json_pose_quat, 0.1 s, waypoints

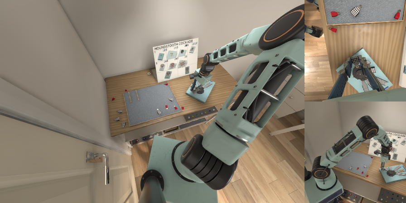R 540 -66 88, 0 0 -100, 74 67 0, 26. Base. Camera -14 149 731, 50 11 -86, 22 -98 0
{"arm": {"position": [0.540, -0.066, 0.088], "rotation": [0.002, 0.407, 0.913, 0.001], "gripper": 0.026}, "base": [0.000, 0.000, 0.000]}

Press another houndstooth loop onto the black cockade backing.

{"arm": {"position": [0.550, -0.082, 0.080], "rotation": [0.008, 0.418, 0.908, 0.002], "gripper": 0.001}, "base": [0.000, -0.001, 0.000]}
